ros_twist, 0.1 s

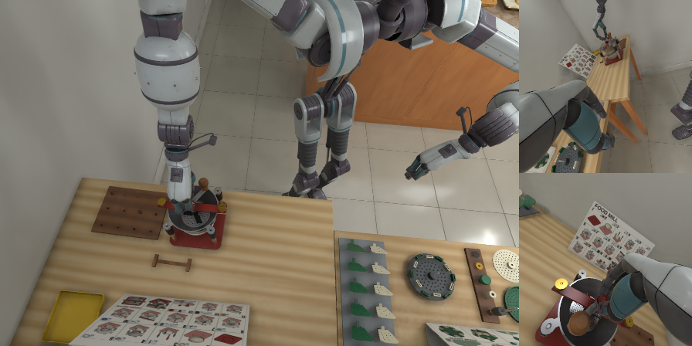R 194 -714 220, -2 1 -100, 86 -52 -2, 12, tips 22 39 153, 34 71 154, 9 71 155. L 414 23 226, -2 -2 -100, 2 100 -2, 23, tips 21 -28 153, 22 -88 154, 9 -54 93. Base. Camera 646 -708 1113, -44 23 -87, 42 91 3

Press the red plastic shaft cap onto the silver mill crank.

right_twist: {linear: {x: -0.007, y: 0.020, z: -0.001}, angular: {x: 0.00, y: 0.00, z: 0.00}}
right_gripper: {position: 0.000}
right_thumb: {thumb_x: 0.000, thumb_y: 0.000, thumb_z: 0.000}
right_index: {index_x: 0.000, index_y: 0.000, index_z: 0.000}
right_middle: {middle_x: 0.000, middle_y: 0.000, middle_z: 0.000}
left_twist: {linear: {x: 0.000, y: 0.000, z: 0.000}, angular: {x: 0.00, y: 0.00, z: 0.00}}
left_gripper: {position: 0.023}
left_thumb: {thumb_x: 0.000, thumb_y: 0.000, thumb_z: 0.000}
left_index: {index_x: 0.000, index_y: 0.000, index_z: 0.000}
left_middle: {middle_x: 0.000, middle_y: 0.000, middle_z: 0.000}
cmd_vel: {linear: {x: 0.000, y: 0.000}, angular: {z: 0.00}}
